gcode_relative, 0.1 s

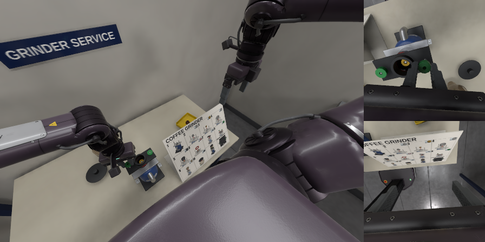R 283 -427 464, 0 0 -100, 0 -100 0, 110. L 407 16 235, 0 0 -100, 33 94 0, 24. Base. Camera 115 -50 751, 50 -39 -77, -62 -79 0

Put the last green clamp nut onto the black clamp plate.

T2 G91 G1 X0.0 Y-0.1 Z-3.0 A0.0 B0.0 C0.0 S0.3
